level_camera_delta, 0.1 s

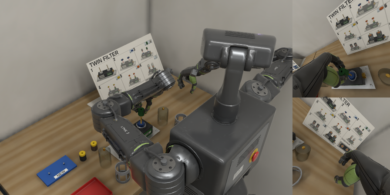R 199 909 1214, -1 100 0, -72 0 70, 42, tips 15 18 125, 23 75 125, 6 75 125, -10 40 66, -21 39 60. L -17 891 1034, 0 100 1, 92 1 -40, 20, tips 15 -28 124, 24 -64 125, 7 -64 125, -10 -43 56, -22 -42 51. Base. Camera 1862, 0 62 78, 100 -1 0

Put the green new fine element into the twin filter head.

R500500500500500500501i500500500m500500500r500500500l500500500 L500504501500500500485t501488497i499505498m500505498r500500500l501501501 B500500500
